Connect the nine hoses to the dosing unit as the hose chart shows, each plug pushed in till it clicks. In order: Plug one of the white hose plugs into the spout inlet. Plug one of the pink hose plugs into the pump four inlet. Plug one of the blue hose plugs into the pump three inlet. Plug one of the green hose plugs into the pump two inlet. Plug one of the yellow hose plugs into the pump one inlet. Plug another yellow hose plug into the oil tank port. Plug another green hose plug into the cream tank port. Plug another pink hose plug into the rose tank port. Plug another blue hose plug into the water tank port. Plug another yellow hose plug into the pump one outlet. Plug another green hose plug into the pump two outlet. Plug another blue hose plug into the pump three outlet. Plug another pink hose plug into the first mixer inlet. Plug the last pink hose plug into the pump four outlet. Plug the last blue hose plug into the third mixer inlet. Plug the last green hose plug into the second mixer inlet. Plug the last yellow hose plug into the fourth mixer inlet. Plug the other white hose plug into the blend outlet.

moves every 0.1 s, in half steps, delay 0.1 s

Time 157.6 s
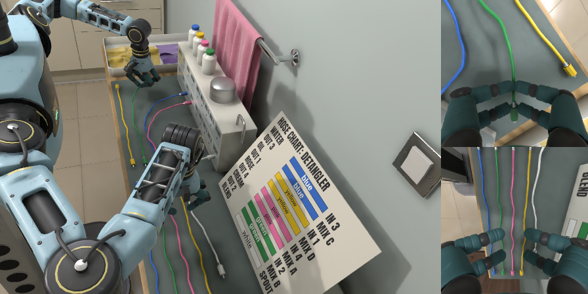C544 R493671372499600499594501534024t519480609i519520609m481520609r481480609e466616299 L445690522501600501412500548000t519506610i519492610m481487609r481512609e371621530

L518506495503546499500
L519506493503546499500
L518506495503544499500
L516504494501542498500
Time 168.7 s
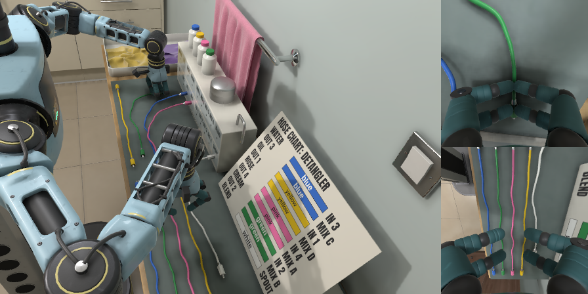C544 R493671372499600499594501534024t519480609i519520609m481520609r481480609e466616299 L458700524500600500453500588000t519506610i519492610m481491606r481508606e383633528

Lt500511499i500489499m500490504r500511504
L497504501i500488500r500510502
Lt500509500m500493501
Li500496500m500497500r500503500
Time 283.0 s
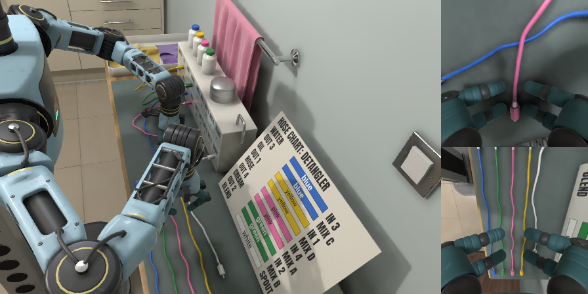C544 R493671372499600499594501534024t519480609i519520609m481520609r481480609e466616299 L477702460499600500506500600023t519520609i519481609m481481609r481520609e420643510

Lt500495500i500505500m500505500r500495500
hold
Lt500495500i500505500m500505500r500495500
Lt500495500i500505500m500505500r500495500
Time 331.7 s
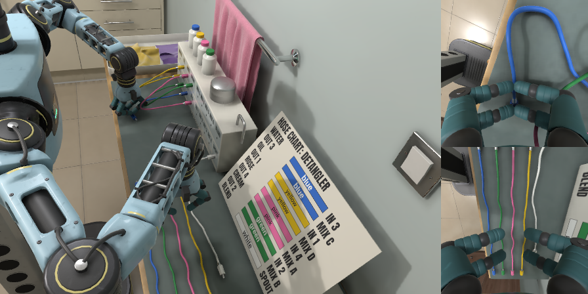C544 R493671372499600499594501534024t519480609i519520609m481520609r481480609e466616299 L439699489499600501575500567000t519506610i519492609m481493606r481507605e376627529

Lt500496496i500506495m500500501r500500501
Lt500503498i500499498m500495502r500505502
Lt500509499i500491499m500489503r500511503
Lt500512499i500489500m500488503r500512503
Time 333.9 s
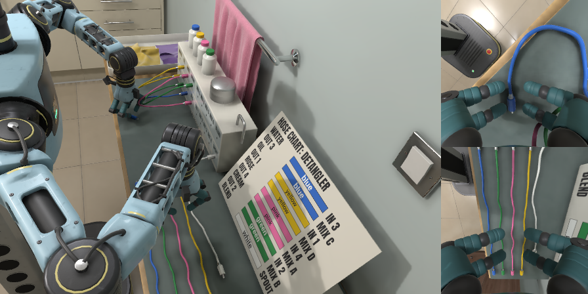C544 R493671372499600499594501534024t519480609i519520609m481520609r481480609e466616299 L438698488499600500541500591023t519520610i519480609m481481609r481520609e376628529

hold
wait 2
L498500499
L495504497
L491508496
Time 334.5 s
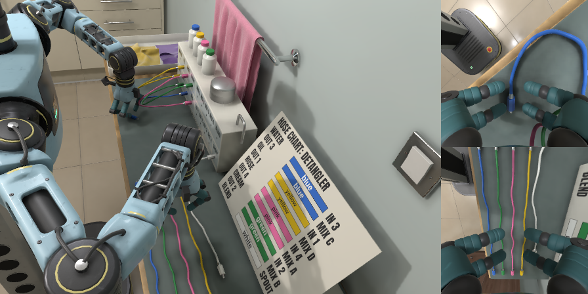C544 R493671372499600499594501534024t519480609i519520609m481520609r481480609e466616299 L438698488499600500536500593023t519520610i519480609m481481609r481520609e376628529

L489510495500502500500
L489510495
L493508497
L496508500
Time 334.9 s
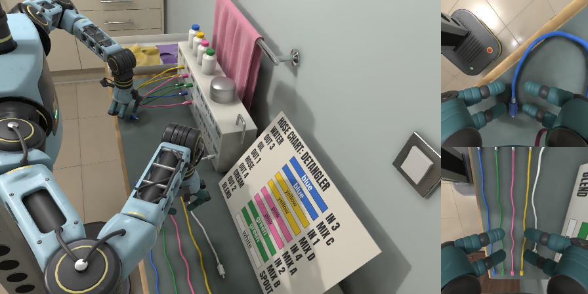C544 R493671372499600499594501534024t519480609i519520609m481520609r481480609e466616299 L436700487499600500537500593023t519520610i519480609m481481609r481520609e376628529

L499506502
L500506500
L498504499
L498504499
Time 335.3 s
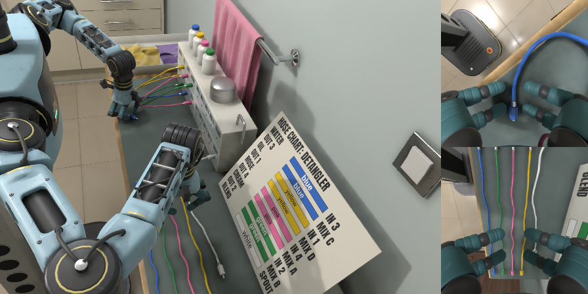C544 R493671372499600499594501534024t519480609i519520609m481520609r481480609e466616299 L436701487499600500537500593023t519520610i519480609m481481609r481520609e375628529

L498504499
L498504499
L498504499
hold
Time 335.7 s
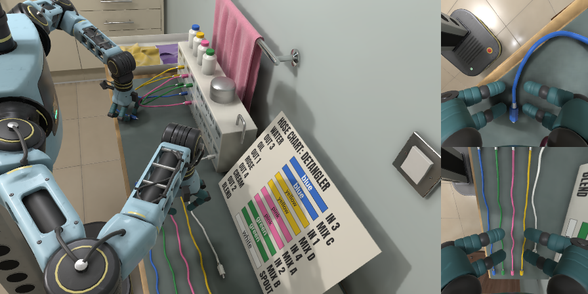C544 R493671372499600499594501534024t519480609i519520609m481520609r481480609e466616299 L436702487499600500537500593023t519520610i519480609m481481609r481520609e376629529

L498504499
L498500499
hold
Lt500500499
hold
Lr500501500
hold
Lt500496500i500505500m500505500r500495500
Lr500495500
Lt500496500i500505500m500505500
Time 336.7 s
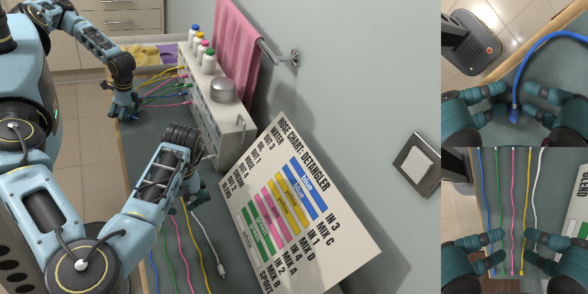C544 R493671372499600499594501534024t519480609i519520609m481520609r481480609e466616299 L436702487499600500537500593019t519518609i519482609m481482609r481518609e376629529

Lt500496500i500505500m500505500r500495500
Lt500496500i500505500m500505500r500495500
Lt500496500i500505500m500505500r500495500
Lt500496501i500505500m500499500r500501500
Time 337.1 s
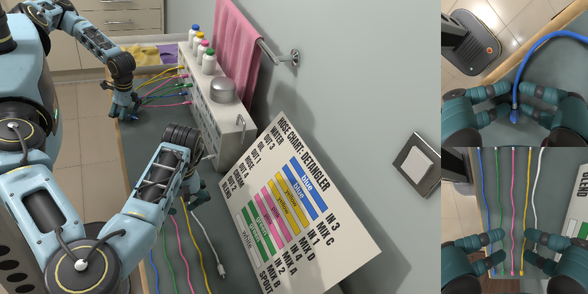C544 R493671372499600499594501534024t519480609i519520609m481520609r481480609e466616299 L436702487499600500537500593008t519513609i519488609m481487609r481513609e376629529

Lt500496500i500505500
Lt500495500i500505500
Lt500495500i500505500
Lt500495500i500505500
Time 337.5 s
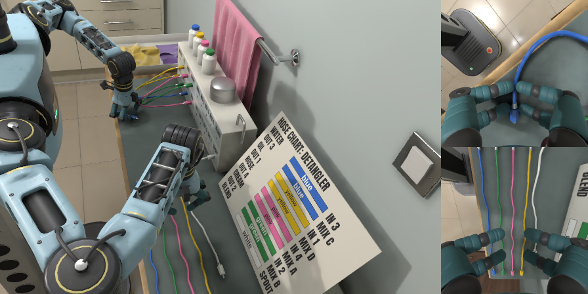C544 R493671372499600499594501534024t519480609i519520609m481520609r481480609e466616299 L436702487499600500537500593000t519509610i519492610m481486609r481514609e376629529

Lt500498498i500503498m500502499r500498499
Lt500497497i500505496m500506498r500494498
Lt500496496i500506495m500506497
Lt500496497r500495498
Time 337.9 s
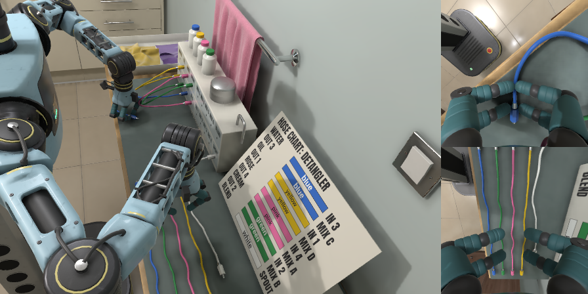C544 R493671372499600499594501534024t519480609i519520609m481520609r481480609e466616299 L436702487499600500537500593000t519508610i519493610m481488609r481513609e376629529

Lm500504498
hold
L498502499
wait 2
L498498499
L497490501
L496482500
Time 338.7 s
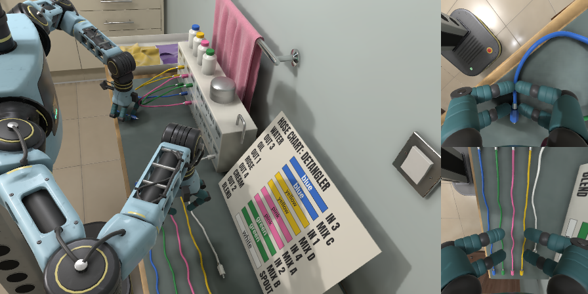C544 R493671372499600499594501534024t519480609i519520609m481520609r481480609e466616299 L436702487499600500537500593000t519508610i519493610m481488609r481513609e376629529

L496474500
L497468501
L500460509501496498500
L504454520499492497500
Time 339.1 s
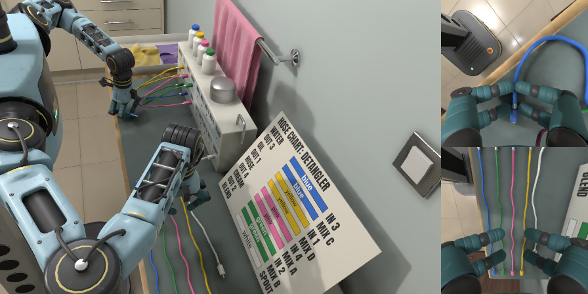C544 R493671372499600499594501534024t519480609i519520609m481520609r481480609e466616299 L436698487499600500537500593000t519508610i519493610m481488609r481513609e375627529

L509446537499484497500
L514442553499476497500
L516438568499468497500
L519436576500464500500
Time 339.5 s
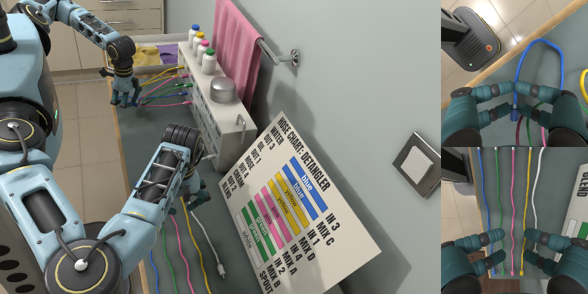C544 R493671372499600499594501534024t519480609i519520609m481520609r481480609e466616299 L437690493500600500529500596000t519508610i519493610m481488609r481513609e372621530

L520434587500462500500
L524432594500460500500
L526440599500458500500
L529450601500456500500
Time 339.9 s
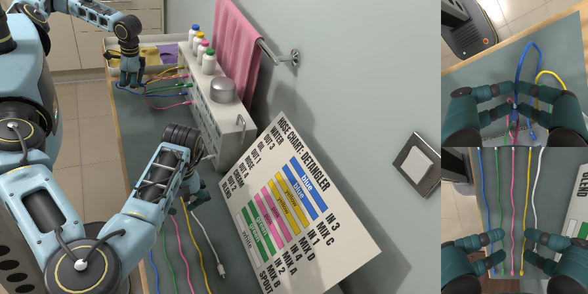C544 R493671372499600499594501534024t519480609i519520609m481520609r481480609e466616299 L441679507501600499508501600000t519508610i519493609m481488609r481513609e368615530

L535470599500456500500
L541486595502456501500
L548500585503460499500
L551506573503466499500
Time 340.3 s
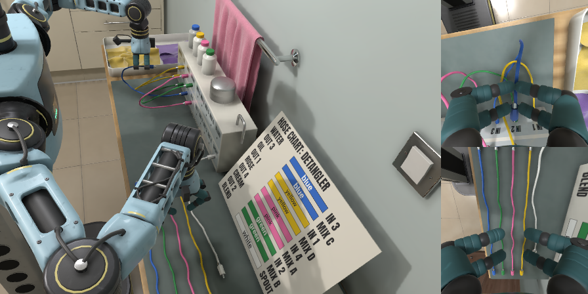C544 R493671372499600499594501534024t519480609i519520609m481520609r481480609e466616299 L447672524501600499481501598000t519508610i519493609m481488609r481513609e370616530

L551508555503476499500
L548506539503484499500
L543504525
L541502515
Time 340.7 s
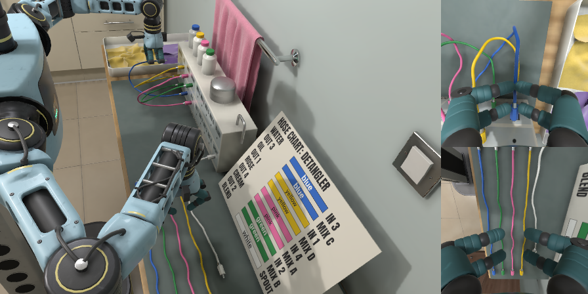C544 R493671372499600499594501534024t519480609i519520609m481520609r481480609e466616299 L455673535501600499465502594000t519508610i519493609m481488609r481513609e379622531

L535500510
L531498506
L519498502
L509498500
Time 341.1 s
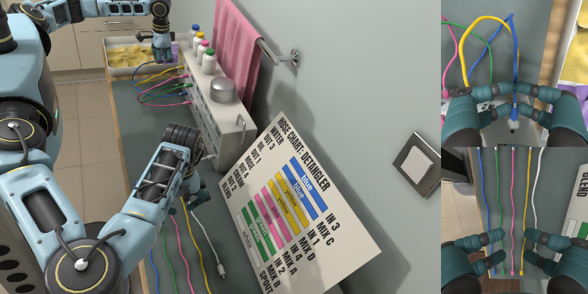C544 R493671372499600499594501534024t519480609i519520609m481520609r481480609e466616299 L462673538501600499464501593000t519508610i519493609m481488609r481513609e386625530

hold
hold
hold
hold
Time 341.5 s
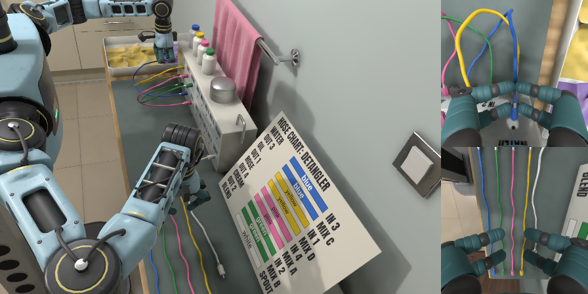C544 R493671372499600499594501534024t519480609i519520609m481520609r481480609e466616299 L463673538501600500464501593000t519508610i519493609m481488609r481513609e387625530

hold
hold
hold
hold
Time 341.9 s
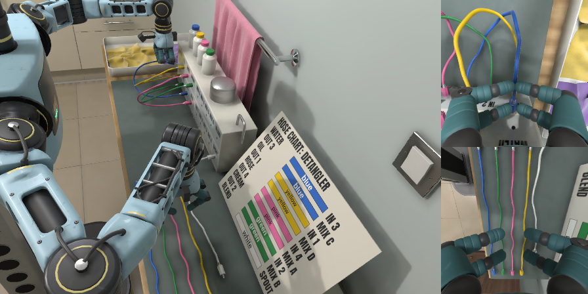C544 R493671372499600499594501534024t519480609i519520609m481520609r481480609e466616299 L463673538501600500464501593000t519508610i519493609m481490607r481510608e387625530

Lt500496497i500506496m500502499r500499499
L502498501t500495497i500507496r500498499
L505496503m500502499
L507494503
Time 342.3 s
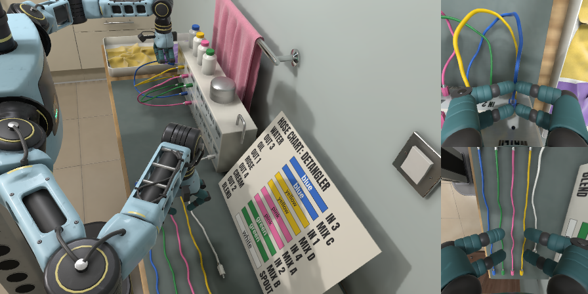C544 R493671372499600499594501534024t519480609i519520609m481520609r481480609e466616299 L463673538501600500464500593000t519508610i519493609m481492606r481508607e387625530

L508494502i500507495
L508494502
L506496501
L505498503
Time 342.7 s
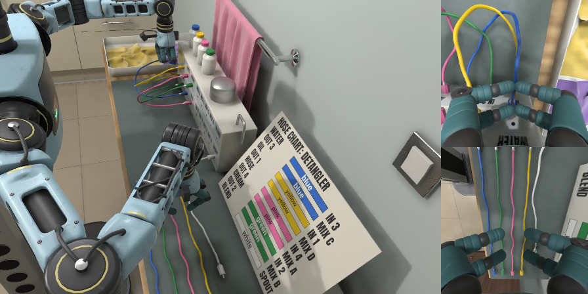C544 R493671372499600499594501534024t519480609i519520609m481520609r481480609e466616299 L465673539501600500464501593000t519508610i519493610m481493606r481508606e389626530

L504500502
L504498502
L504498502
hold
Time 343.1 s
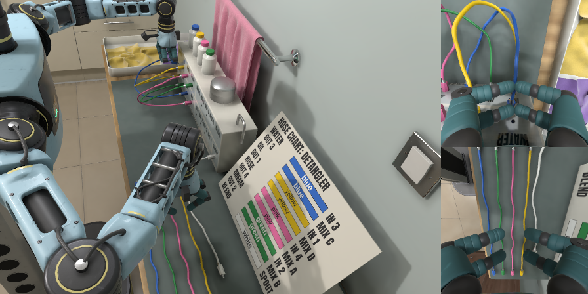C544 R493671372499600499594501534024t519480609i519520609m481520609r481480609e466616299 L466673539501600500464501593000t519508610i519493610m481493606r481508606e390626529

L503498499
L503498499
L503498499
hold
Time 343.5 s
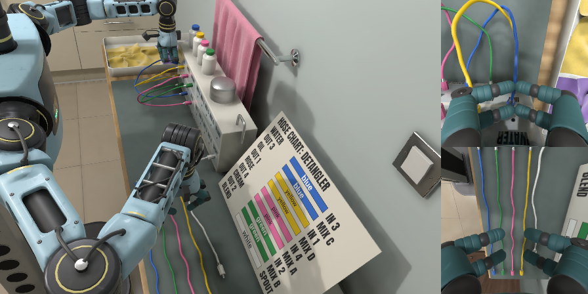C544 R493671372499600499594501534024t519480609i519520609m481520609r481480609e466616299 L467673539501600500464501593000t519508610i519493610m481493606r481508606e391626529

L500498500
L500498500
L502498501
hold
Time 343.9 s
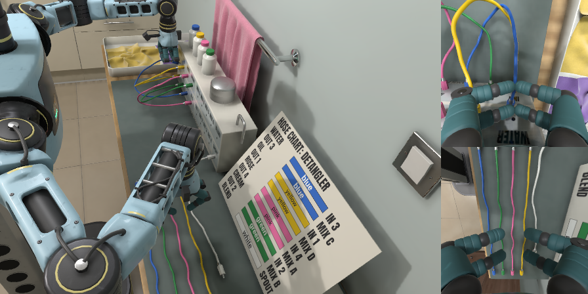C544 R493671372499600499594501534024t519480609i519520609m481520609r481480609e466616299 L467673540501600500464500593000t519508610i519493610m481493606r481508606e392626529

L502498501
hold
L503498499
L503498499
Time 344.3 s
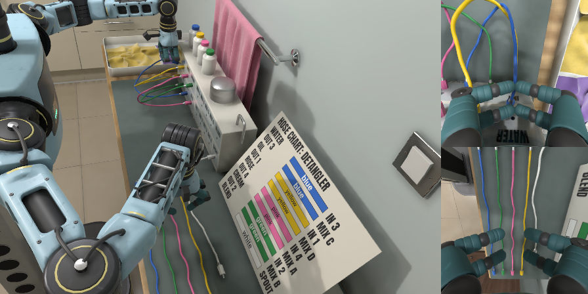C544 R493671372499600499594501534024t519480609i519520609m481520609r481480609e466616299 L467672540501600500464500593000t519508610i519493610m481493606r481508606e392626529

L503498499
L503500499
L504500500
hold
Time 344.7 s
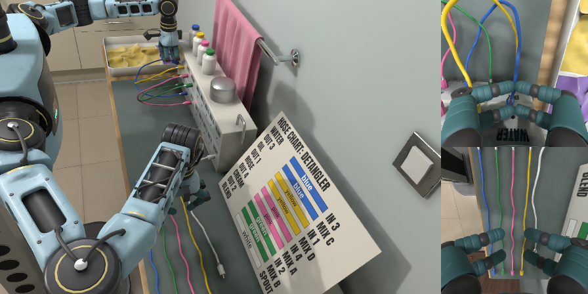C544 R493671372499600499594501534024t519480609i519520609m481520609r481480609e466616299 L468672540501600500464500593000t519508610i519493610m481493606r481508606e392626529

L504500500
L504502500
L500500500
hold
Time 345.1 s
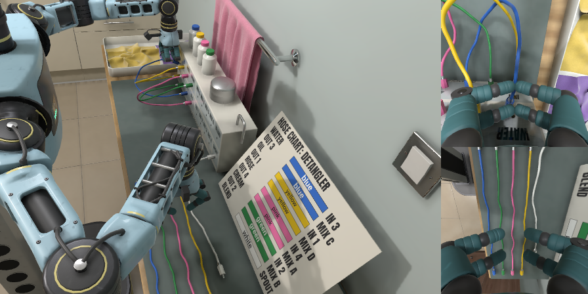C544 R493671372499600499594501534024t519480609i519520609m481520609r481480609e466616299 L468672540501600500464501593000t519508610i519493610m481493606r481508606e393626529

hold
hold
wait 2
L499502497
L492502494
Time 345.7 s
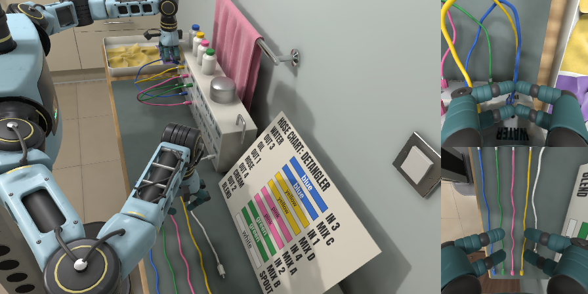C544 R493671372499600499594501534024t519480609i519520609m481520609r481480609e466616299 L468672540501600500464500593000t519508610i519493610m481493606r481508606e393626529

L480500491
L471498486500502500500
L460496486
L455496483500504500500
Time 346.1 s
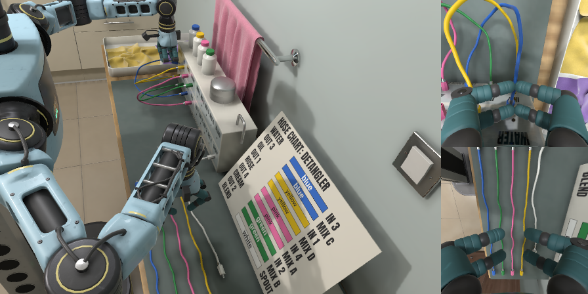C544 R493671372499600499594501534024t519480609i519520609m481520609r481480609e466616299 L466672539501600500464500593000t519508610i519493610m481493606r481508606e390626529

L450498479500506500500
L448502466499512502500
L444504455499520502500
L441510438499530502500
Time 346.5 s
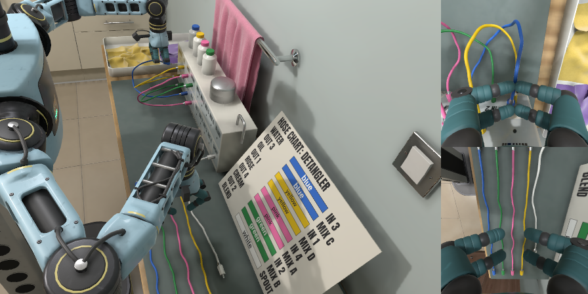C544 R493671372499600499594501534024t519480609i519520609m481520609r481480609e466616299 L458672536501600501468500595000t519508610i519493610m481493606r481508606e381623531

L438516426499540502500
L439520413499544502500
L445524407497546501500
L449530402497546501500
